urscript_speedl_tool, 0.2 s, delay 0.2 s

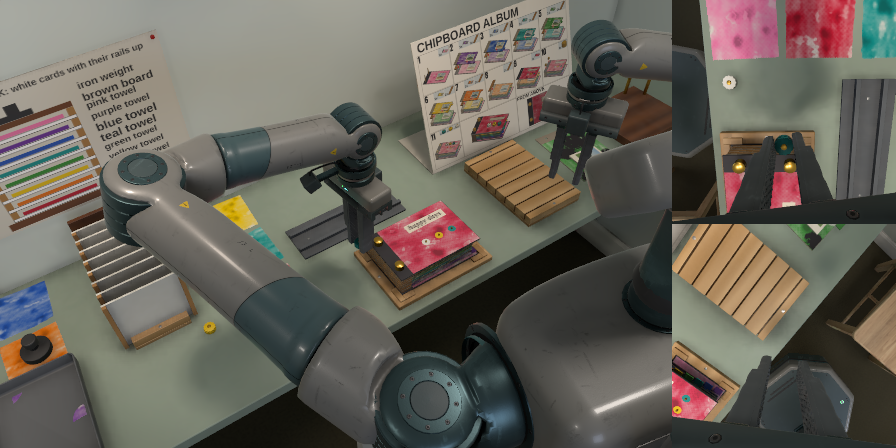R 372 800 846, 0 100 0, 88 0 -48, 32. L -15 860 755, 0 100 0, -62 0 78, 22. Camera 966, -5 73 68, 100 7 0

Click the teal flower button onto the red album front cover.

speedl(in_tool([-0.001, 0.000, -0.001, 0.00, 0.00, 0.00]), a=5) # right
rq_move(192) # right
speedl(in_tool([-0.247, -0.077, 0.001, -0.01, 0.01, 0.17]), a=5) # left
rq_move(224) # left
